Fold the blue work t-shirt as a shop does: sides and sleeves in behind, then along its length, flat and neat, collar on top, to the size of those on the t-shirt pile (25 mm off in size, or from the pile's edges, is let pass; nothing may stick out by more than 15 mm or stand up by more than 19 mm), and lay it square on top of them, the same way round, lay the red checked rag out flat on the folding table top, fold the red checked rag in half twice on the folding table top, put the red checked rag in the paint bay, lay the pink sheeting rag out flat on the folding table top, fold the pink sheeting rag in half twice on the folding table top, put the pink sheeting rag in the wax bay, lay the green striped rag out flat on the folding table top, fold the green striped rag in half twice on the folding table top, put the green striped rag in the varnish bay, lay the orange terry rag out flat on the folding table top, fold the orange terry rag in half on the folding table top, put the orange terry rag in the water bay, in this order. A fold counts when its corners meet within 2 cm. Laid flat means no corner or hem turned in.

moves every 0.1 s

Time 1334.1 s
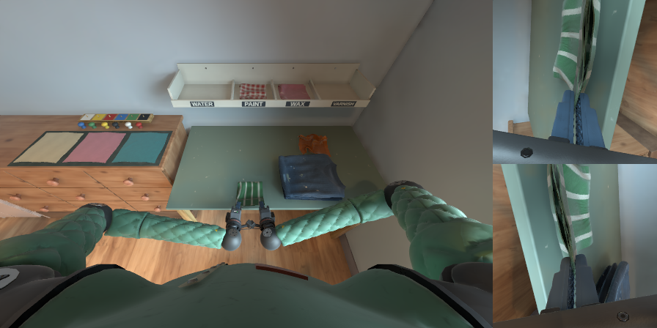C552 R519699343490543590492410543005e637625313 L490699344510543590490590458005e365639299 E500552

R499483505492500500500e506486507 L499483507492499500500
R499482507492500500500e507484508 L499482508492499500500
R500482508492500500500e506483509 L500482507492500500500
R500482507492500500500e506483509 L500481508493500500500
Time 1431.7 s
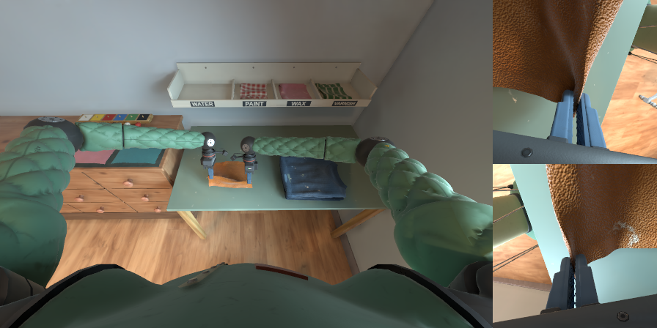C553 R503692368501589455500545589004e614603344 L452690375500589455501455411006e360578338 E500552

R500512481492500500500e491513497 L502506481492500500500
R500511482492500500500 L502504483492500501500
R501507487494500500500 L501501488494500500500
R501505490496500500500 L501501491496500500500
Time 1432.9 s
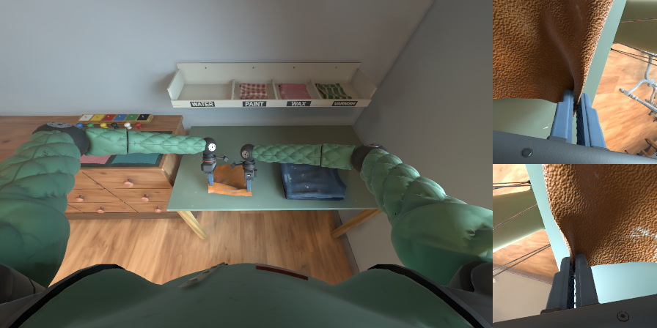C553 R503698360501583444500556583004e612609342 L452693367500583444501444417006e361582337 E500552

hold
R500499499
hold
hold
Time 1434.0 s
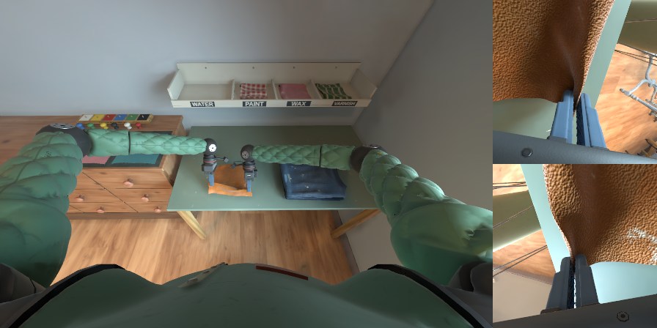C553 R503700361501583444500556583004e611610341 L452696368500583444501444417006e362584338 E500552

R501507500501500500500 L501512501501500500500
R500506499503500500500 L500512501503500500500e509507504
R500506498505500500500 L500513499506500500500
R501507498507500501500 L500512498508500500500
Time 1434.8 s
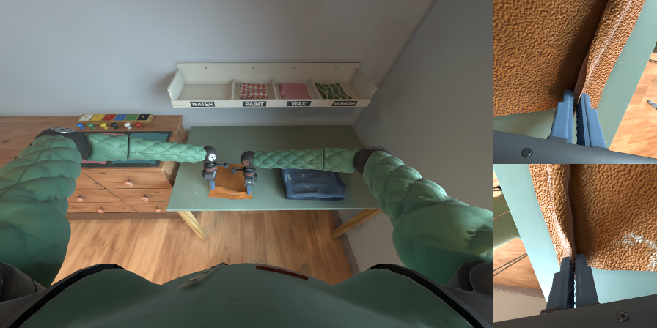C553 R503706360501593463500537593004e615610340 L452706368500593463501463407006e360585335 E500552

R501503496516500500500 L501504495516500500500
R501503496516500500500 L501504495516500500500
R502502497516500501500 L501503496516500500500e495499496
R502502496515500501500 L500504496515500501500
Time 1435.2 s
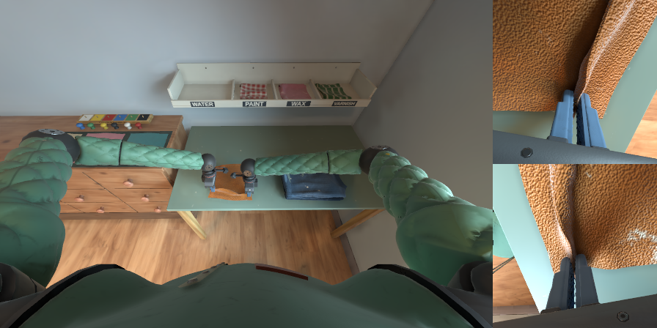C553 R503708359501599486500514599004e619608339 L452708366500599487501487401007e355584332 E500552

R501501497512500500500 L500504497512500501500
R501500497509500500500 L500503496508500500500
R501500498505500500500 L500503497504500500500
hold
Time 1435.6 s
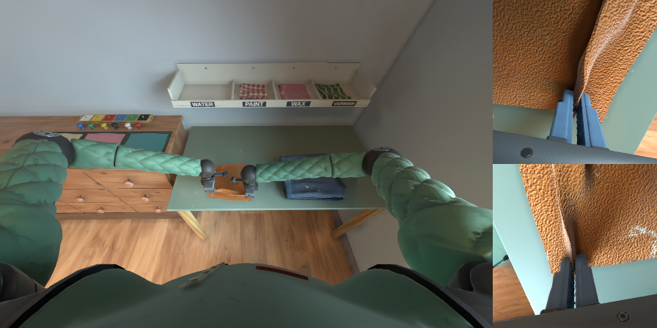C552 R503708358500600500500500600004e620609338 L452708366500600500501500400007e352584331 E500552

hold
R501501499500500500515 L501503497500500500505
R501502498500500500506 L501504497500500500508
L500504496
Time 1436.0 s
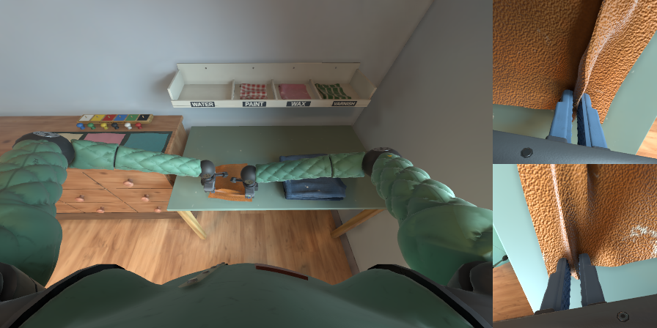C553 R503709358501600500500500600018e620609338 L452709366500600501501501400014e352585330 E500552

R501501498500500500495 L500502496499500500508
R501502497500500500504 L500502495
R500502496500500500507 L500502495499500500508
R501502496 L500502494
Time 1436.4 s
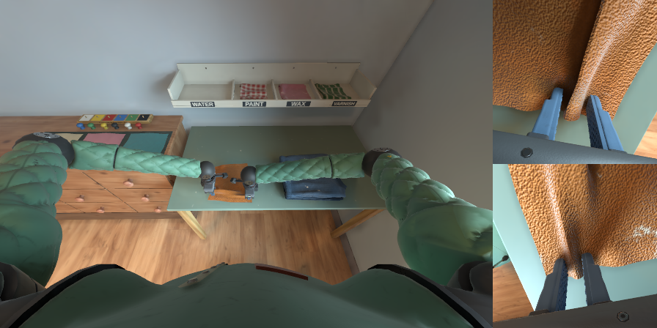C552 R503709357501600500500500600019e620610338 L452709365500600501501501400030e352585330 E500552

R501501496499500500505 L500502494499500501507
R501501495 L500501493
R501502495500500500504 L501501493499500500507
R501502495 L501502493
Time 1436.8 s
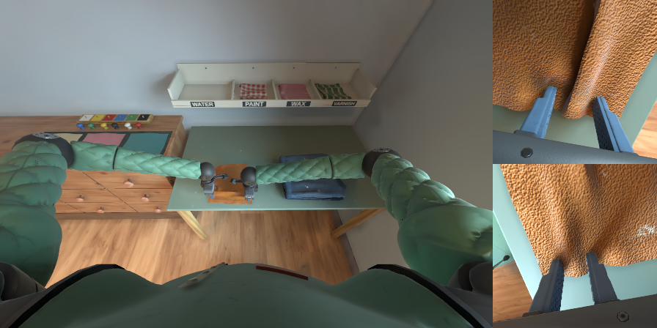C553 R503709356501600500500500600028e620610337 L452709363500600500501500400045e352585329 E500552

R501501495499500500505 L500502494500500500507
R501501495 L499501493
R501501496500500500500 L499501494
R501498497502500500500 L499498494500500501500
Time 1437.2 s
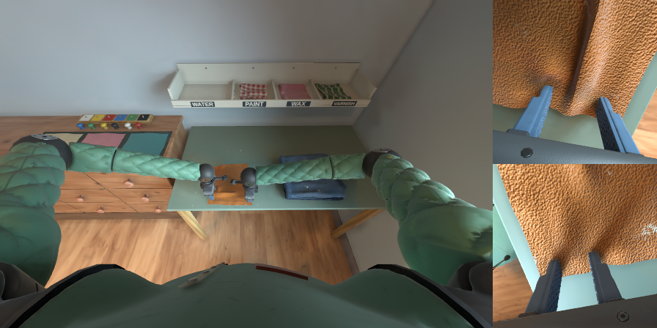C553 R503709355501600500500500600033e621610337 L452709361500600501501501400052e351586328 E500552

R501493497503500500500 L499494494502500500500
R502487498504500500500 L500488495504500500500
R502482499506500501497e504492503 L500483496506500500490e495493498
R502484498510498501500 L499484496510502500494e493495495
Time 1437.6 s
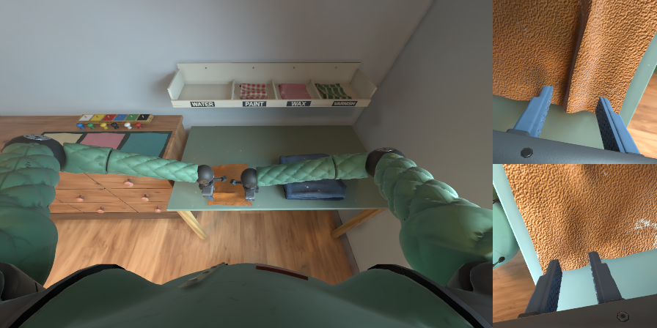C553 R504704354500600507500493600030e623608337 L452704359500600507501507400052e348584326 E500552

R501487498514497502497 L499487496515503499485e490501489
R501489497517496502500 L500489494517504498500e489503487
R502490496517496502496 L501489492516504498486e489507485
R502490495516496503500 L501490489516504498500e489510483
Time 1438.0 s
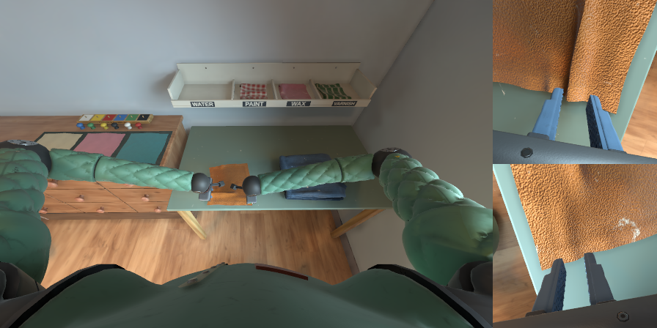C553 R504699354497595530495470595023e626607335 L451700357503595530496530405028e342585320 E500552

R502492493516496503497 L500491487517504498492e489511481
R502493492517496502500 L500492485517504498500
R501493491515496502500 L500494484515504498500
R501495494509498502500 L501496489509502499500
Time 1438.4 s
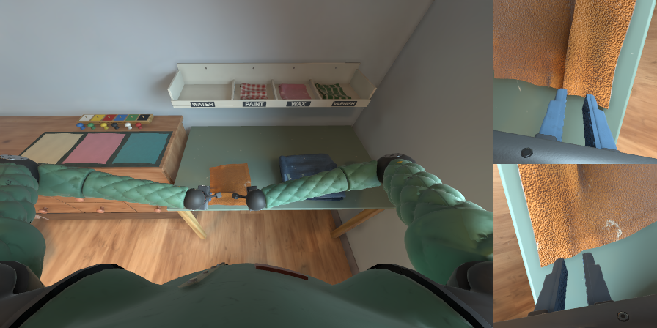C552 R504696351491586551491448585020e630611331 L451697351509585551491552415020e337590311 E500552

hold
L501499500501500500500
hold
hold
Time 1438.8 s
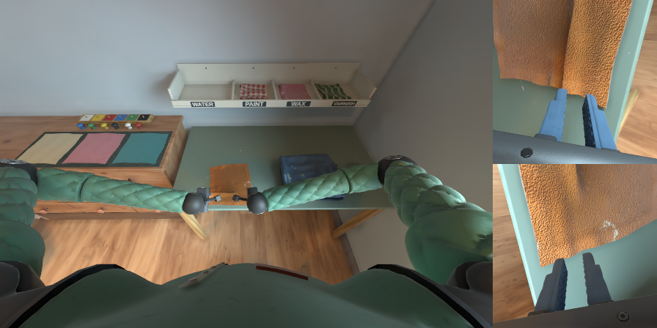C552 R504696350490584553491446584020e630611330 L451696351509584554491555417020e336591309 E500552

hold
hold
R501499498
hold
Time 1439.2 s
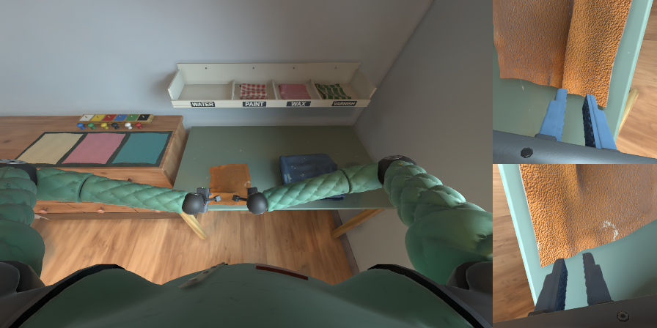C552 R504696350490584553491446584020e630611330 L451696350509584554491555417020e336591309 E500552

L500499499
R500499499
hold
hold
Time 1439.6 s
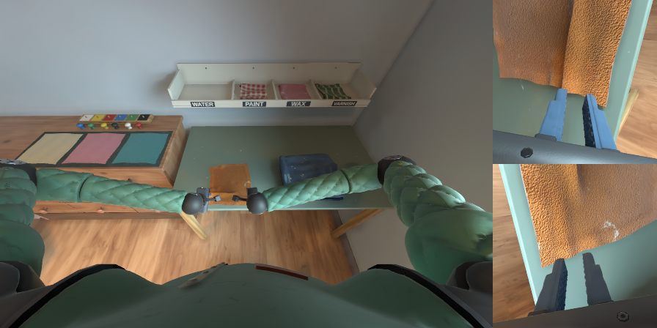C552 R504696350490584553491446584020e630611330 L451696350509584554491555417020e336590309 E500552

L500499508499500500503
L499500519498500500493
L499500531497500500500e507489516
L499500539496500500486e510486521
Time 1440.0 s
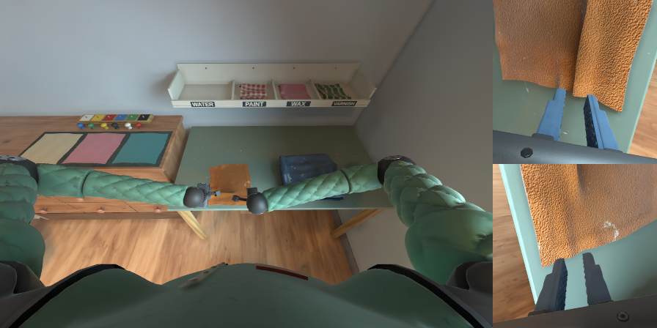C552 R504696350490584553491446584020e630611331 L450697359509585552492552415018e337588313 E500552

L499500540496500500500e511487521
R501499499 L500499539496500500500e513489521
L499498536496500500500e513489520
L499499536496500500500e514490520
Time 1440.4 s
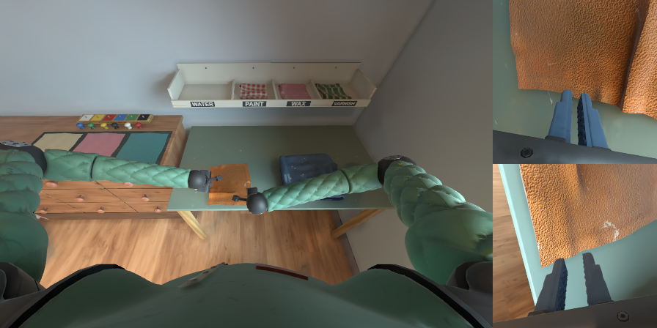C553 R504696350490584553491446584020e630611330 L449697376509588546492547412009e341582320 E500552

L499503536496500500500e517493521
L499505536497500500491e518495521
L500507535497500500500
L500507533497500500500
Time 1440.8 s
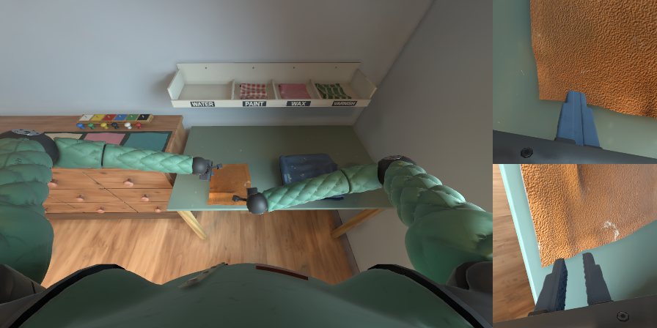C553 R504696350490584553491446584020e630611330 L449700392510591541492542409000e348579328 E500552

L501508525497500500500
L500509516497500500500
L500508509
L500508505
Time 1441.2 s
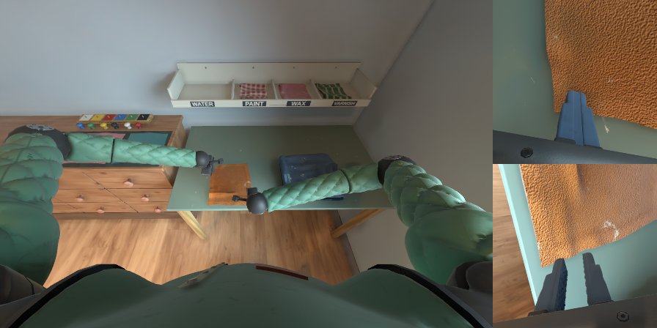C553 R504696349490584553491446584020e630611330 L449704401510592537492538408000e352580332 E500552

L501507502
L501507501500500501500
L500506500
L500505499
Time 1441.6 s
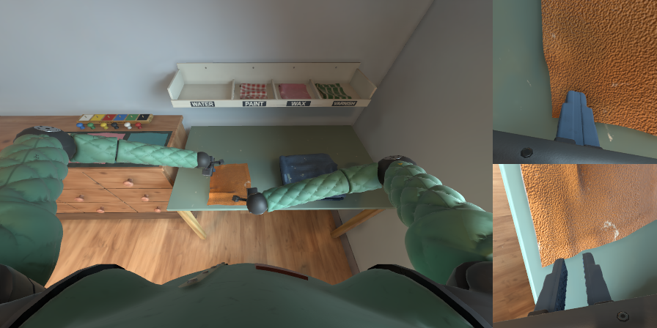C553 R504696349490584553491446584020e630611330 L449708402509592537491538408000e354582333 E500552

L500502499500500500500
hold
hold
L501502503
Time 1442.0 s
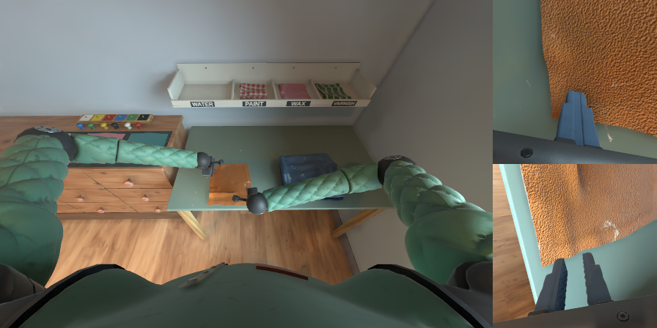C552 R504696350490584553491446584020e630611330 L449708402509592537492538408000e354582333 E500552

L502502507e511500509
L503502508
L504502508
L504502507
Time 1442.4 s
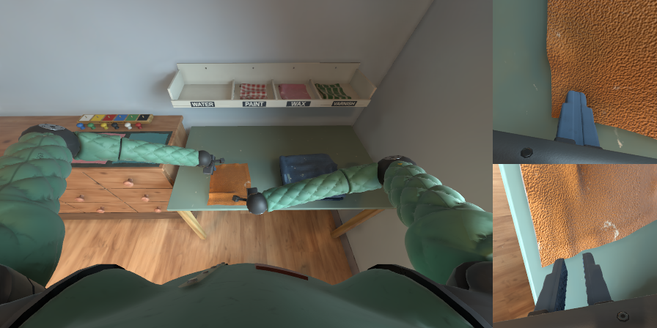C552 R504696350490584553491446584020e630611330 L449708406509592537492538408000e356581335 E500552

L503502507
L503502507
L503502507
L503502508
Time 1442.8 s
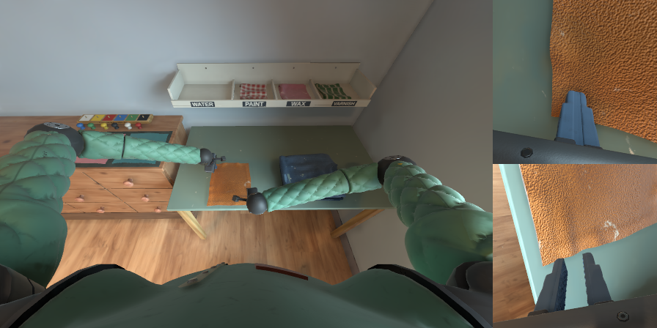C552 R504696350490584553491446584020e630611330 L451708409509592537491538408000e358581337 E500552

L503502508
hold
L501502501
hold
hold
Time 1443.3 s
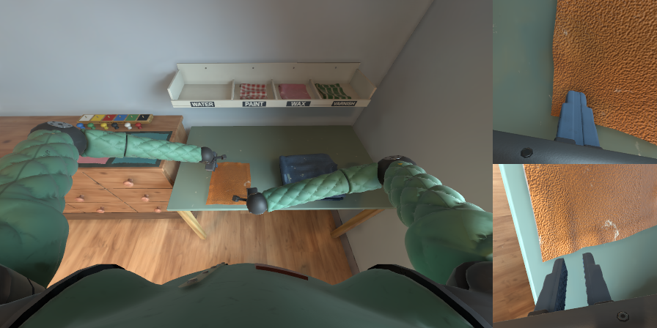C552 R504696350490584553491446584020e630611330 L451708411509592537492538408000e360582338 E500552

L500499499
L500496499
L500491499
L500487498
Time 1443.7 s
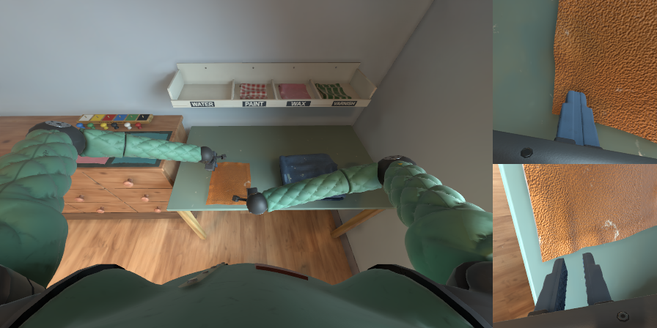C553 R504696349490584553491446584020e630611330 L451707411509593537491538408000e359581337 E500552

L500485494502500500500
L501484488503500500500
L500484476503500500500e489497492
L499485464504500500500e485500487
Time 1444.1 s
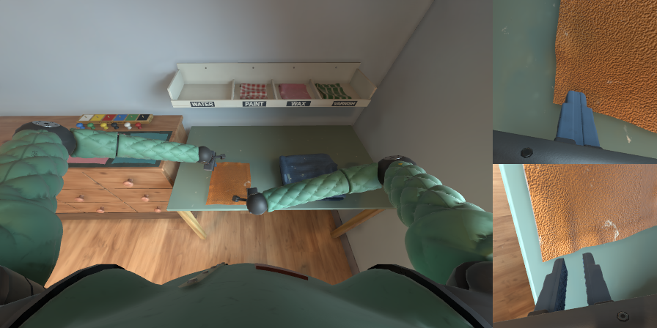C553 R504696349490584553491446584020e630611330 L451700405510591540492541409000e354578334 E500552

L498487457505500500500e482504482
L499489453505500500500e482506481
L500493456504500500500
L501497459504500500500
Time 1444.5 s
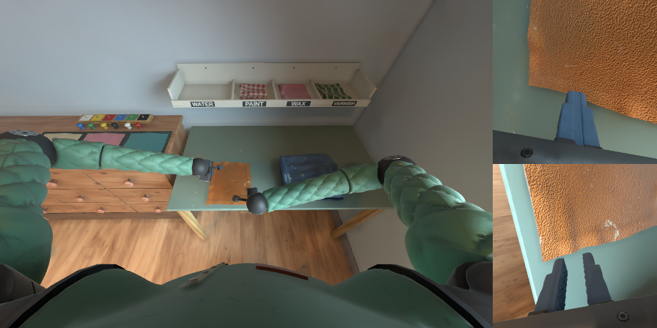C552 R504696350490584553491446584020e630611330 L450696387510588546492547412000e345580325 E500552

L502499462504500500500
L502501462504500500500
L501501461504500500500e493512486
L500502461504500500500e494510488
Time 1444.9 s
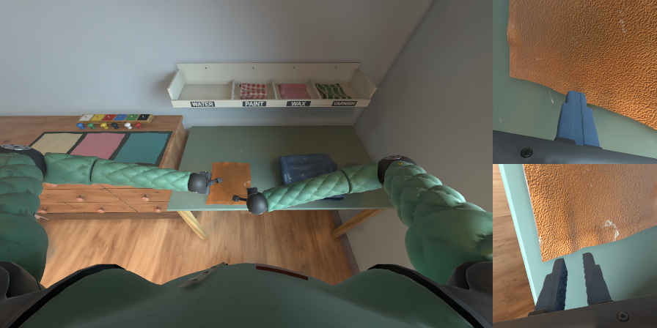C553 R504696350490584553491446584020e630611330 L451696370510585552492552415000e340585317 E500552

L500504461504500501500
L501505462504500501500
L501504470503500500500
L501503477502500500500
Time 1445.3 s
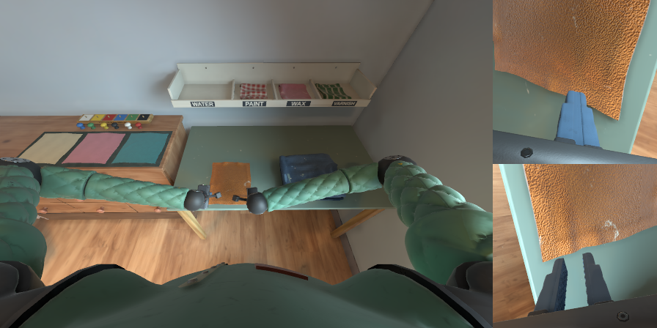C552 R504696350490584553491446584020e630611330 L450699355509582556492557418000e337591310 E500552

L501501488
hold
hold
hold
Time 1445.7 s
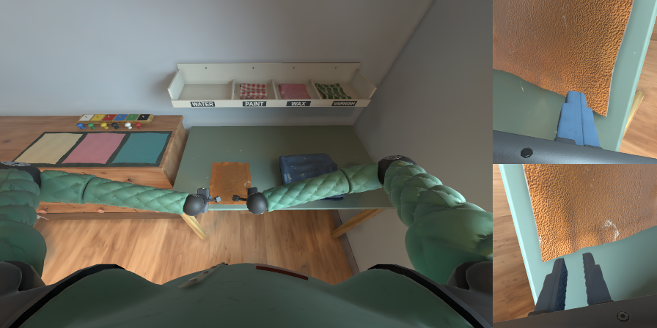C552 R504696350490584553491446584020e630611330 L451699352509582557492557419000e337593309 E500552

hold
R497505501501500500493 L500502499
R493511504502500500480 L499506500
R491515507503500500500 L499510502e505502505
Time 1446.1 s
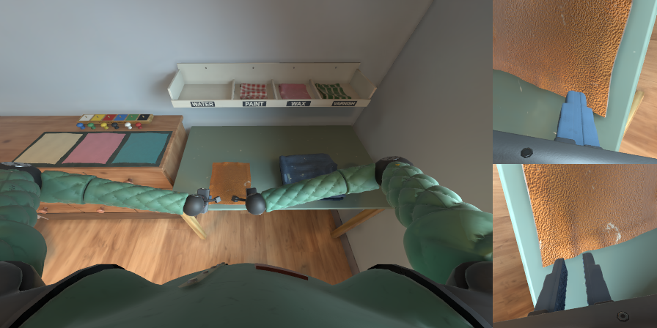C552 R503699351490583554491445583019e628613331 L450701353509582557492557419000e337593309 E500552

R493517508503500500500 L499512503e506503506
R496515504 L500511501
R500512501 L501509499
R502508501e497501501 L500507500
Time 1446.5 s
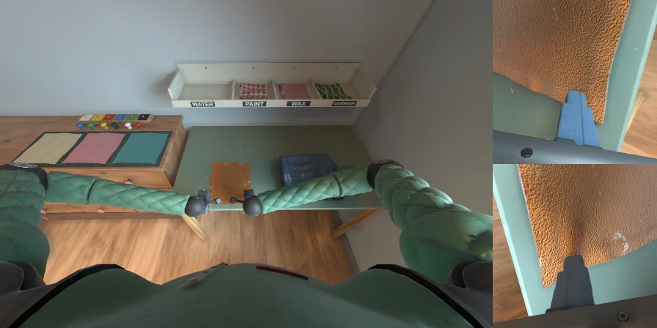C553 R500706353490582556491443582000e625617330 L450706353509582557492557418000e339595310 E500552

R502507500e497500502 L500506499
R500503500 L501503499
R500501500 L501502499
hold
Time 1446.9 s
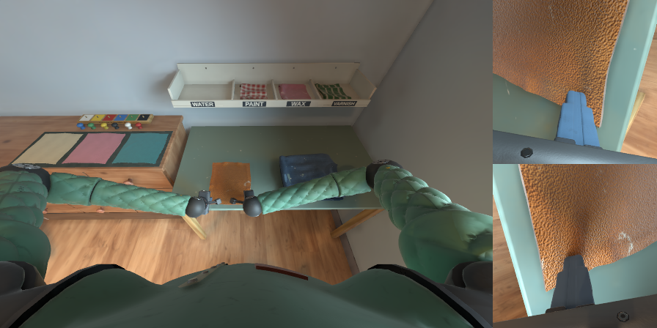C552 R500708354490582556491443581000e624617331 L450708354509582557492558419000e339596310 E500552

hold
R501501496 L500501496
R501501493 L500501492
R501501491 L501501490
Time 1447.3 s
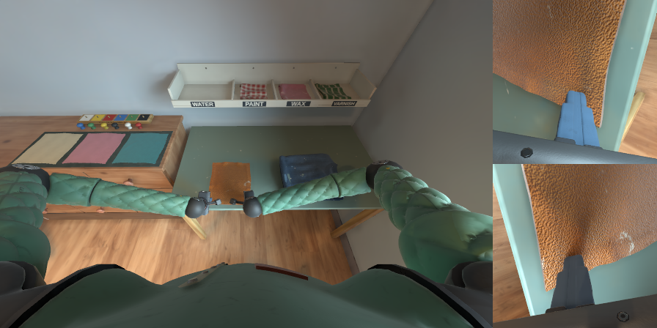C552 R500708353490582557491442581000e624618330 L450708353509582557492558419000e339597309 E500552

R501501490 L501501489
R501502489 L501501489
R501502489 L501501489
R502502490 L501501490
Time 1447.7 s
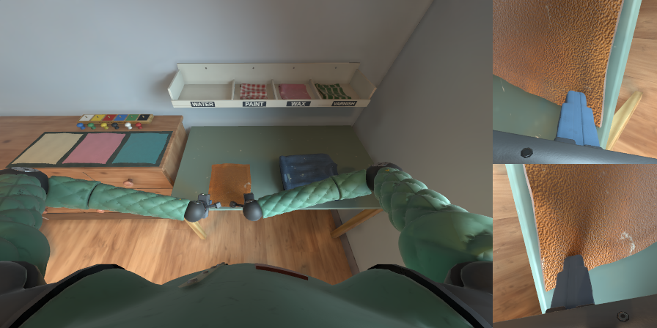C552 R500708350490582557491442581000e624619329 L450708349509582557492558419000e338598308 E500552

R502502491 L500501490
R502502491 L500501490e501500501
R501502490 L501502490e501500502
R501501489 L501502489e501501501
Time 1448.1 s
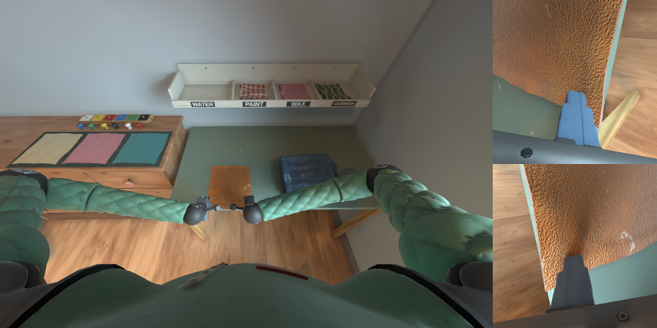C552 R501708346490581557491442581000e624620328 L450708346509581557492558419000e338598307 E500552

R501501489 L500501489
R501501490 L500501489
R501501490 L501501490
R502501493 L501501493
